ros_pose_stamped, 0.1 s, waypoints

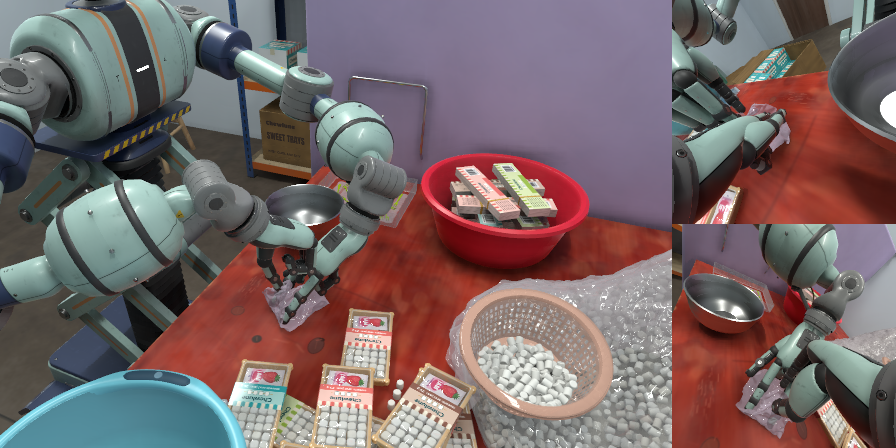R 511 -200 67, 0 0 -100, 63 78 0, 10, tips 15 29 124, 15 65 126, 6 44 72, -10 41 64. L 552 -129 -5, 9 8 -99, 61 78 12, 0, tips 56 -103 75, 27 -145 95, 6 -40 64, -17 -146 96. Camera 816 -736 575, -32 77 -55, 92 39 0
right_pose: {position: {x: 0.5111, y: -0.1999, z: 0.0673}, orientation: {x: 0.332, y: 0.943, z: -0.002, w: 0.001}}
right_gripper: {position: 0.0100}
right_thumb: {thumb_x: 0.0149, thumb_y: 0.0293, thumb_z: 0.1245}
right_index: {index_x: 0.0151, index_y: 0.0650, index_z: 0.1264}
right_middle: {middle_x: 0.0062, middle_y: 0.0436, middle_z: 0.0717}
right_ring: {ring_x: -0.0098, ring_y: 0.0410, ring_z: 0.0636}
left_pose: {position: {x: 0.5518, y: -0.1292, z: -0.0048}, orientation: {x: 0.327, y: 0.943, z: 0.053, w: 0.030}}
left_gripper: {position: 0.0000}
left_thumb: {thumb_x: 0.0556, thumb_y: -0.1032, thumb_z: 0.0748}
left_index: {index_x: 0.0269, index_y: -0.1449, index_z: 0.0952}
left_middle: {middle_x: 0.0056, middle_y: -0.0403, middle_z: 0.0637}
left_ring: {ring_x: -0.0174, ring_y: -0.1459, ring_z: 0.0964}

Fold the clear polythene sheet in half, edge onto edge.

right_pose: {position: {x: 0.5108, y: -0.2009, z: 0.0673}, orientation: {x: 0.332, y: 0.943, z: -0.004, w: 0.000}}
right_gripper: {position: 0.0119}
right_thumb: {thumb_x: 0.0150, thumb_y: 0.0279, thumb_z: 0.1244}
right_index: {index_x: 0.0151, index_y: 0.0660, index_z: 0.1254}
right_middle: {middle_x: 0.0062, middle_y: 0.0433, middle_z: 0.0743}
right_ring: {ring_x: -0.0099, ring_y: 0.0409, ring_z: 0.0650}
left_pose: {position: {x: 0.5518, y: -0.1291, z: -0.0061}, orientation: {x: 0.327, y: 0.943, z: 0.060, w: 0.031}}
left_gripper: {position: 0.0005}
left_thumb: {thumb_x: 0.0565, thumb_y: -0.1032, thumb_z: 0.0749}
left_index: {index_x: 0.0269, index_y: -0.1428, index_z: 0.0972}
left_middle: {middle_x: 0.0056, middle_y: -0.0398, middle_z: 0.0641}
left_ring: {ring_x: -0.0173, ring_y: -0.1439, ring_z: 0.0987}
